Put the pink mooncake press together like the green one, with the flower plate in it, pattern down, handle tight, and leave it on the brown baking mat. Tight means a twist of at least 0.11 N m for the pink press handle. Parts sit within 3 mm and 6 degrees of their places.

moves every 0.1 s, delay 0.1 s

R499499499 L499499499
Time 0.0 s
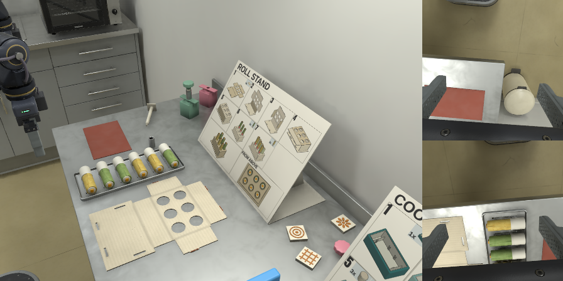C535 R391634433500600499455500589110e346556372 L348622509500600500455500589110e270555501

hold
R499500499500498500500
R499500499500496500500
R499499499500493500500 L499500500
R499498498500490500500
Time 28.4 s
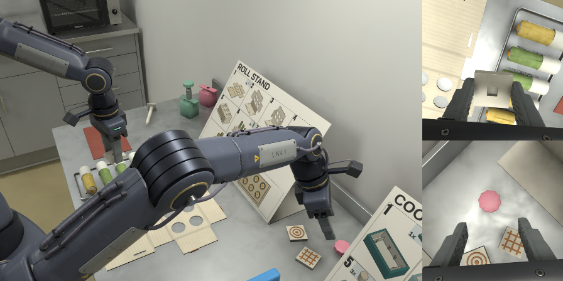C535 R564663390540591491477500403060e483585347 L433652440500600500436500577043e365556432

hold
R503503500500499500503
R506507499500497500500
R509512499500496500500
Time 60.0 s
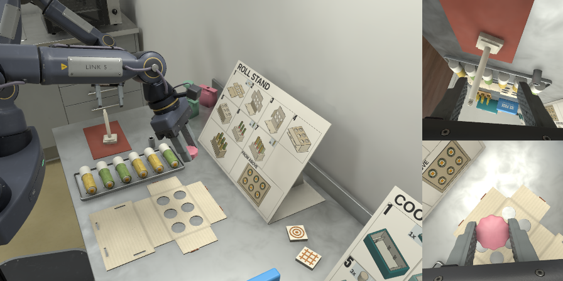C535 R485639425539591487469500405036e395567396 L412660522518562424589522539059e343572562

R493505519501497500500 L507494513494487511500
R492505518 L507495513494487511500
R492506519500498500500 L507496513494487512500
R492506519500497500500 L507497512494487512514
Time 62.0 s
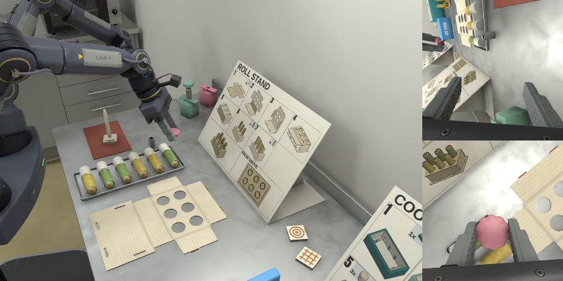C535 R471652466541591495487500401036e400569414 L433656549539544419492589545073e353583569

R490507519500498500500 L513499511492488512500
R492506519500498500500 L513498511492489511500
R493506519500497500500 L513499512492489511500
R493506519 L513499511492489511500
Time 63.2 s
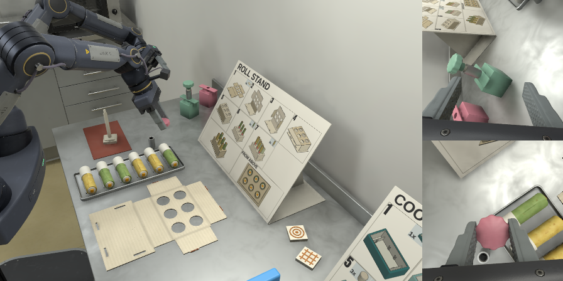C535 R461660491541591498495500400036e401574429 L452655564555540427437577494073e363590570

R491505518500498500500 L517502507488491510500
R492505518 L517503507488491510500
R492506518501498500500 L516504508488491509500
R491506518501498500500 L516505508488491509500
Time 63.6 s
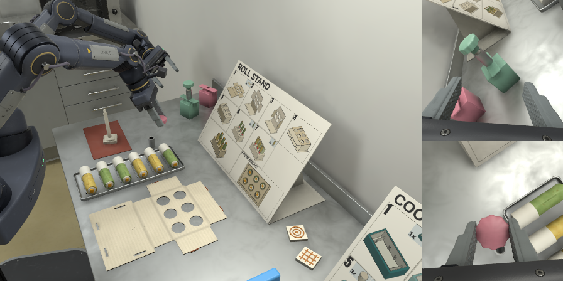C535 R458662499541591499497500400036e401576435 L459657567559535427428564473073e368596571

R491508518500498500500 L517506507487490509500
R492508518500498500500 L518508506488490510500
R492509517500498500500 L519508506488491510500
R491510516500498500500 L519508506488491509500
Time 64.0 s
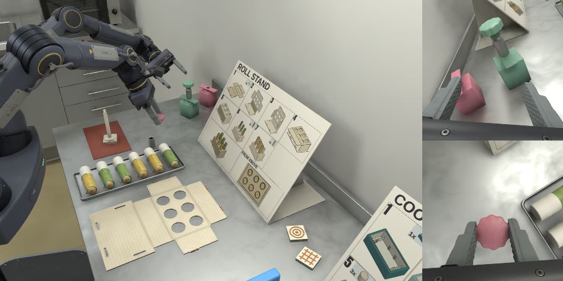C535 R455666507541591500500500400036e401579441 L467660570564531430425547453073e372603572

R491511515500498499500 L518509505487491509500
R492513513501498499500 L517510505487490510500
R494515509501498500500 L518510506488490510500
R495518506 L518510506488491509500
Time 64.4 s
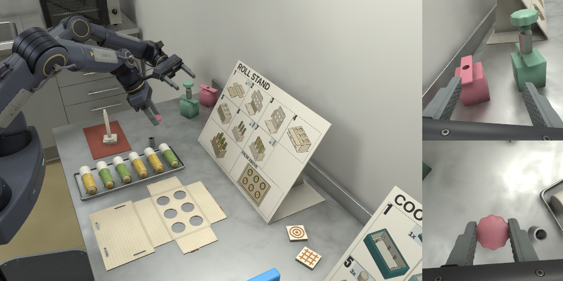C535 R452671514541591502503501400036e401583447 L474664573569528433427526437073e377611572

R496520504 L518510505488491509500
R496521503 L518510505488491509500
R496516501 L515507504491493508500
R497510501 L510506502494495505500
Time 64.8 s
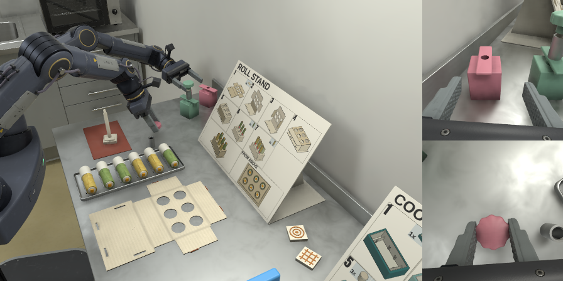C535 R450679516541591502503501400036e401586450 L482669576573526437434505425073e381619571

R498504500 L505502500497497502500
R499501499 L501500499
hold
hold
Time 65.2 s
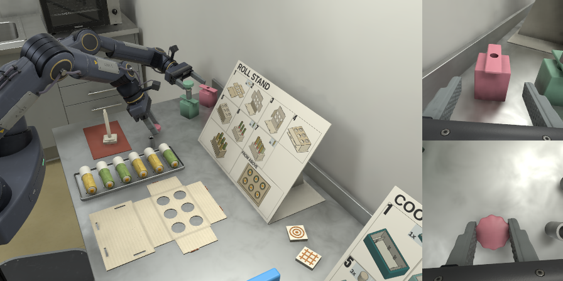C535 R450681516541591502503501400036e402588452 L484670576574526438436499423073e383622570

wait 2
R500499498
hold
L499498498
R499499498
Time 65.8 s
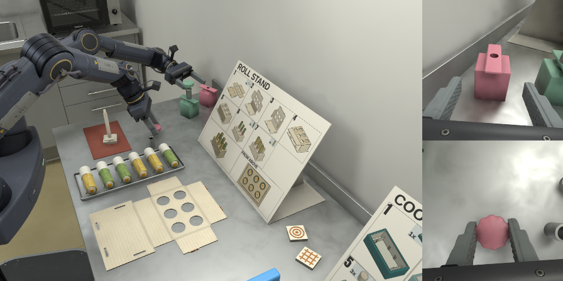C535 R450681516541591502503501400036e402588451 L484670576574526438436500423073e383622570

hold
hold
R500500500 L503500496500500500496
L507502492
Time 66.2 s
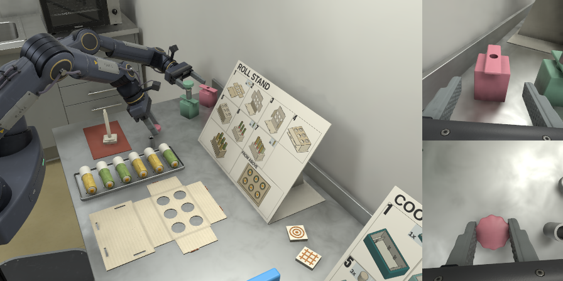C535 R450681516541591502503501400036e402587451 L485670576574526438436500423073e383622570

L512504487
R499500499 L515505485500501500500
L517506484
L516506485
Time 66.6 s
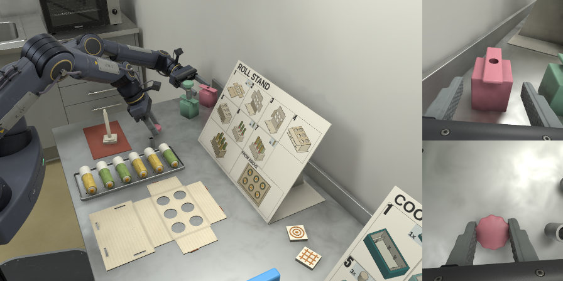C535 R450682516541591502503501400036e402588451 L490672571573526437435499424069e386625567

R499500499 L517505485
R500500499 L517507485
R500500499 L513505488
L508503491
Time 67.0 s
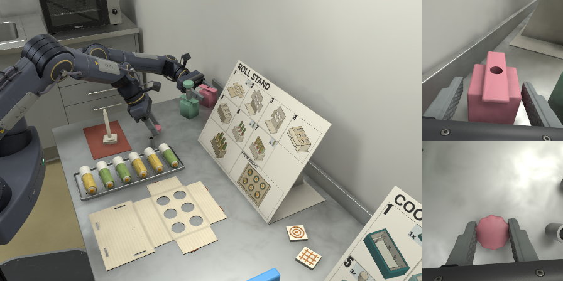C535 R450682516541591502503501400036e402588452 L497675566573526437435499424069e391633563

L503500495
hold
hold
R499500499500500500518 L498498499500501500460
L498498499500501500460
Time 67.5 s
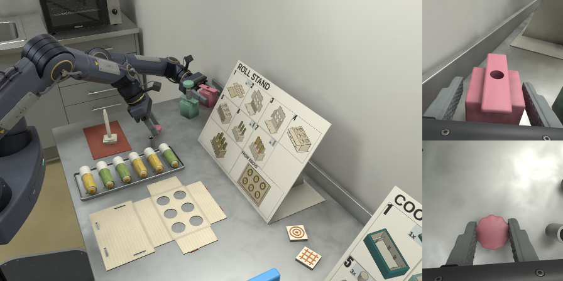C535 R450682516541591502503501400036e402588452 L499676565573526437435499424069e393636561

L498499498500500500460
hold
L498499498501500500460
L498499498501500500460
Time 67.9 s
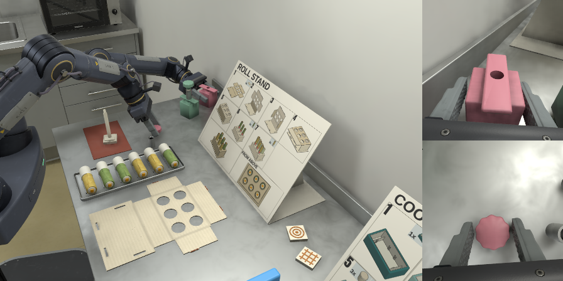C535 R450682516541591502503501400053e402588452 L499676565573526437435499424053e393636561

L498499498500500500490
L498499499500500500490
L499499499500500500490
hold
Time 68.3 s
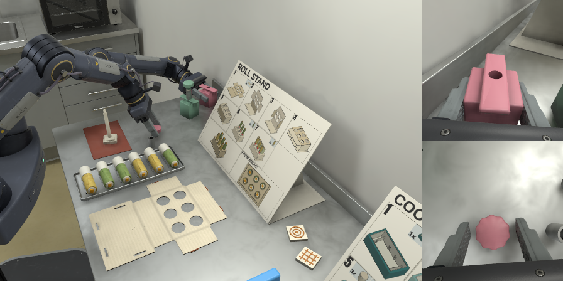C535 R450682516541591502503501400054e402588452 L499676565573526437435499424050e393636561

hold
hold
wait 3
R498494499 L496490500
R497488499 L492481502
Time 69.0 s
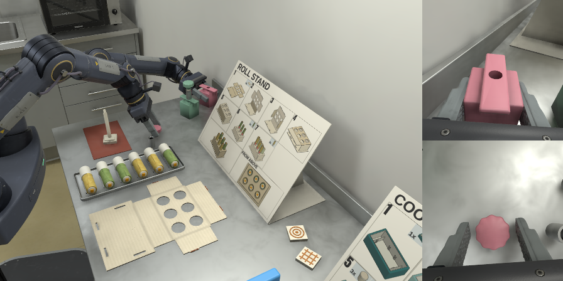C535 R450682516541591502503501400054e402588452 L499676565573526437435499424050e393636561

R497483499 L487471505500501499500
R497481499500500500495 L483468506500502500500
R496481498 L479469510501503500500
R496482497500501500500 L475474513501503500500
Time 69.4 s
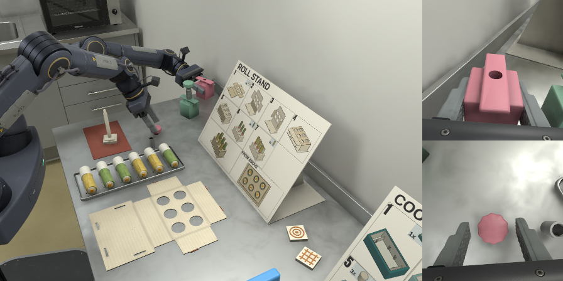C535 R450677516541591502503501400054e401586450 L495666567573526436434499425050e389625564

R496486496500504502500 L470478514500504500500
R496490496501507504505 L467478511500504499500
R497493495501508505505 L467479503500505500500
R498494494501508504500 L468480493500507500500
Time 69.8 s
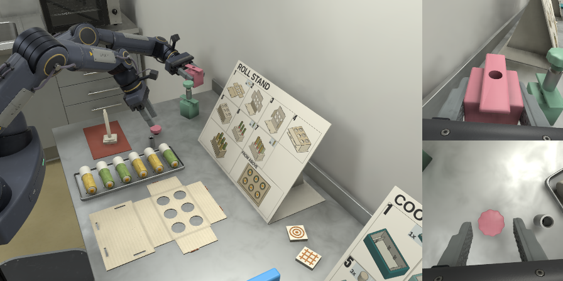C535 R448671515538592500498501400048e400583449 L484657573570526433431500428050e382615568

R499495492501508504500 L468481485500508500500
R499495491501508504500 L468483482500508500500
R499495490501508505500 L467484480500508500500
R499496490501508505500 L466486479500508500500
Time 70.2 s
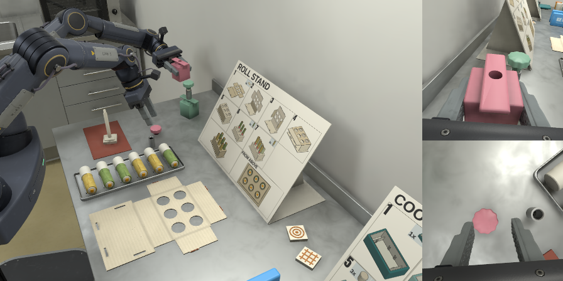C535 R448669512533595497487502401044e401583447 L471650568563526427424500435050e375603570

R499497490501508504500 L466487478500508500500
R499498490500508504500 L467489477500508500500
R499498490500508504500 L468491477500508500500
R499498490501508505500 L469492477500507500500
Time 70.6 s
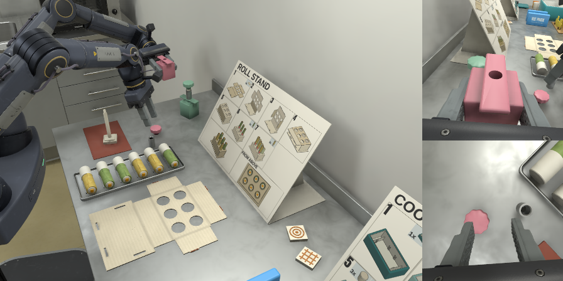C535 R448668509526596495475502403044e402583445 L457645560555526420418500443050e367592569

R499498491501508505500 L468493477500507500500e489481492
R500499491501509504496 L466494475500508500500
R499500492501509504500 L468494473500508500500
R499500492502508504500 L471495471500508500500
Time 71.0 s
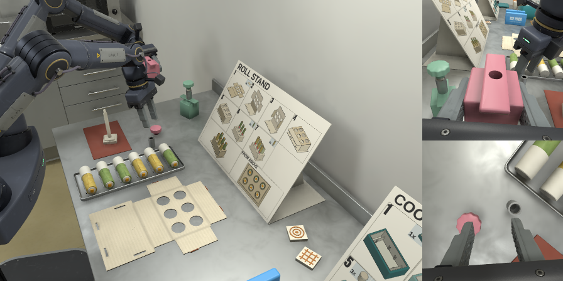C535 R448668506519598493464501407044e403583443 L444642551547526415412500452050e361583566

R499500492502508503506 L475496470500507500500
R500500492502508503500 L477497468500507500500
R500499493502509503500 L479497467500506500500
R499499494502509502500 L480496467500506500500
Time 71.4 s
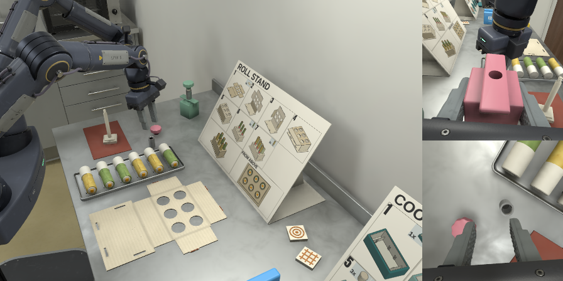C535 R448668503513599494453501412040e405583441 L433641539538526411408500461050e356577562

R499499494502508502500 L480496466501506500500
R499500493502508503500 L481497465501506500500
R499501492502509503500 L482498464500506500500
R499501493502509503500 L483499466500506500500
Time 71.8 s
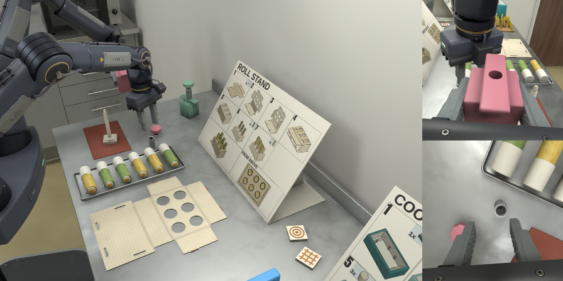C535 R448668501509600495442501418040e406583439 L425640525531526408405500468050e353572558

R499501494502508503500 L482499466500506500500
R499501494502508503500 L481499466500506500500
R498502493502509503500 L481501465500505500500
R498502493502509502500 L483502467500505500500
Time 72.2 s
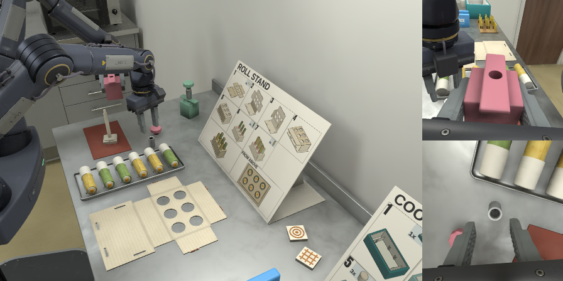C535 R448669498504600497433501426040e407583437 L418640512523526406403500476050e351569555

R499502496502506502500 L486502474500504500500
R500501498501504501500 L490501481
R499501499501502501500 L494500489500501500500
hold
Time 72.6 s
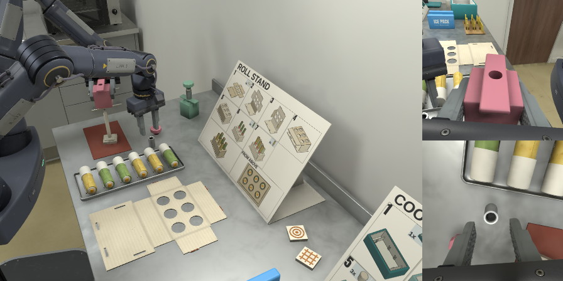C535 R447670497501600499426500433040e407583435 L413641501518526405402500481050e350567553

hold
hold
L499504498
L499509497
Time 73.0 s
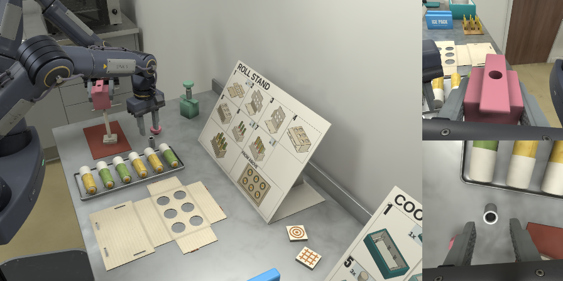C535 R447670497500600500426500433040e408583435 L412641500518526405402500482050e350567553

L499514497500500501500
L500518497
L500520497
L499521498
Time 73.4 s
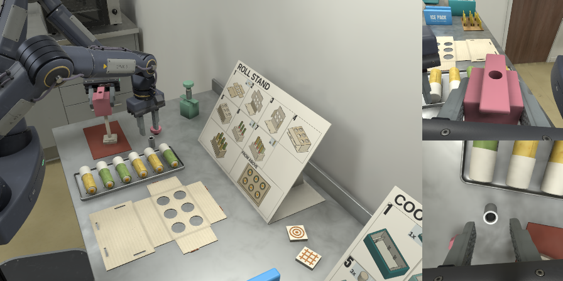C535 R447670497500600500426500433040e408583435 L412648499517525405402499482050e354570555

L499520498
L499517497
L499513498501500500500
L498511499
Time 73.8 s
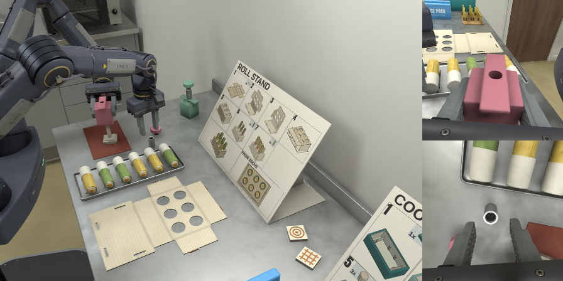C535 R447670497500600500426500433040e408583435 L412656498517525405402499482050e359575558

L499508499
L499507499
L500506499
L499505499
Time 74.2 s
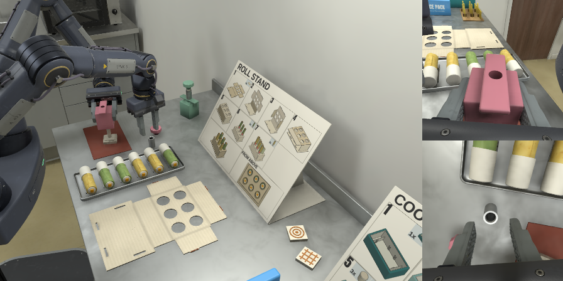C535 R447670497500600500426500433040e408583435 L412659498517526405402499482050e361577559

L499503499
hold
hold
hold
L501499500
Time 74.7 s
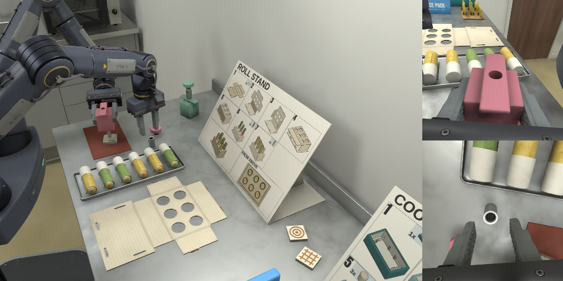C535 R447670497500600500426500433040e408583435 L412661499517526405402499482050e362578560

L502500500
L501501499
L500502499
L499501499
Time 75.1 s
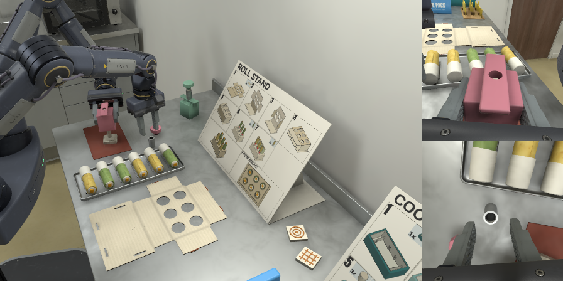C535 R447670497500600500426500433040e408583435 L413661499517526405402499482050e363579560

hold
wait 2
L498500500
L498501500
L499503500
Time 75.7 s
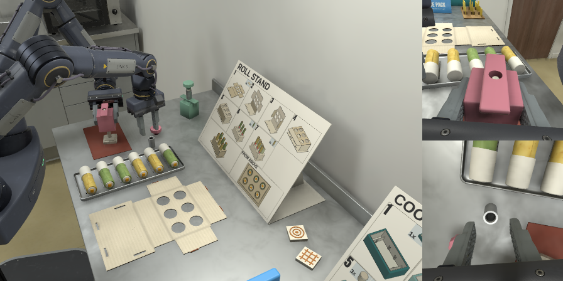C535 R447670497500600500426500433040e408583435 L413662499517526405402499482050e363579560

L500505499
L500507499
L499509498
L499510499
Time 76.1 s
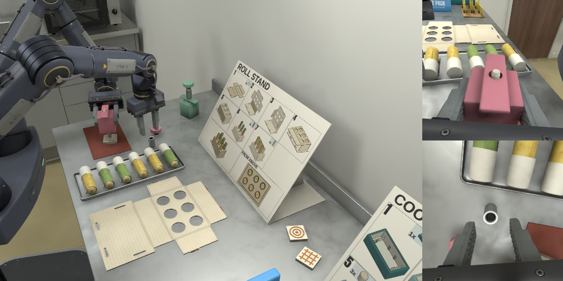C535 R447670497500600500426500433040e408583435 L413664499517526405402499482050e364581561

L499511499
L499512499
L500512498
L500510499
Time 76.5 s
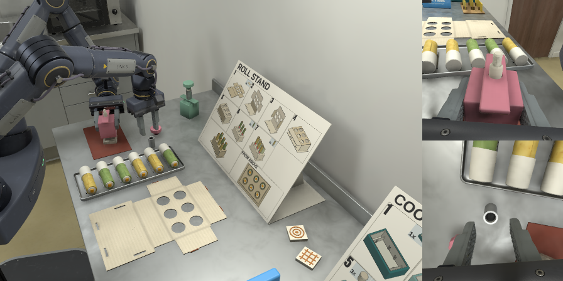C535 R447670497500600500426500433040e408583435 L413669499517526405402499482050e367584563

L500505499
hold
hold
L499499498
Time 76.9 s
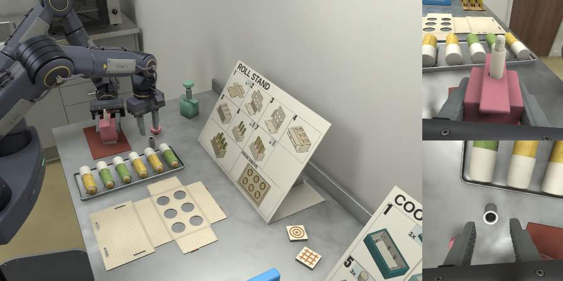C535 R447670497500600500426500433040e408583435 L413672499517526405402499482050e368586564

L498500498
hold
hold
L499501499
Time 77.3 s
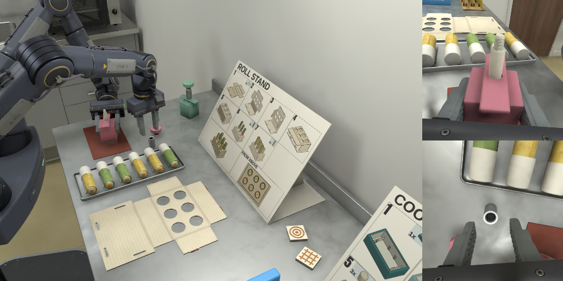C535 R447670497500600500426500433040e408583435 L413672499517526405402499482050e368587564

L499503499
L499504499
L499504499
L499504499
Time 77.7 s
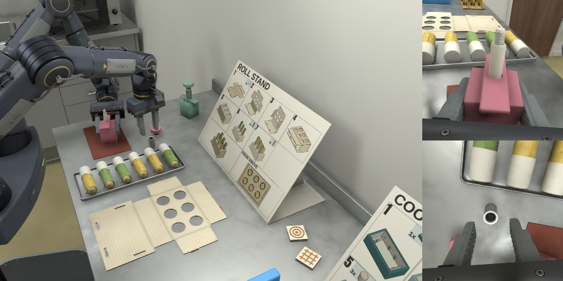C535 R447670497500600500426500433040e408583435 L413673499517526405402499482050e369588564

L499504499
hold
hold
hold
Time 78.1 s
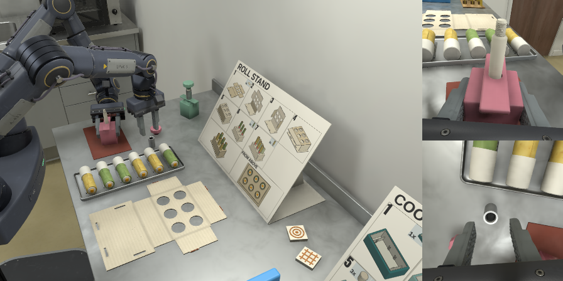C535 R447670497500600500426500433040e408583435 L413675499517526405402499482050e370589565

R500503498500500500496
R500508498
R501514498
R502516498 L500499499
R501517499
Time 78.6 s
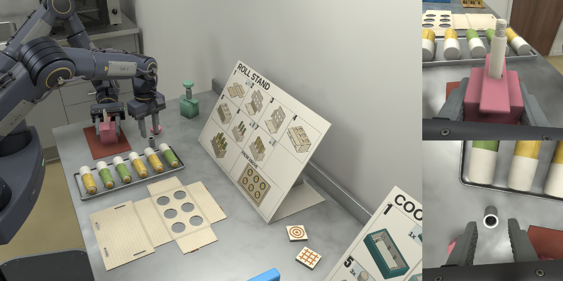C535 R448673497500600500426500433036e408584435 L413675499517526405402499482050e370589565

R500516500
R500513499 L499500499
R501508499
R500503499 L499500499
